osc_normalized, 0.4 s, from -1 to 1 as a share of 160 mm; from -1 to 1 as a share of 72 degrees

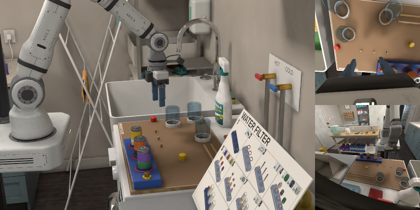R 513 96 156, 0 -1 -100, 27 -96 1, 69. Base. Camera 449 -1549 708, 3 94 -33, 100 -5 -3

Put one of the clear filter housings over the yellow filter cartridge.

[0.295, 0.515, -0.197, 0.003, 0.001, 0.069, -0.26, 0.000, 0.000, 0.000]
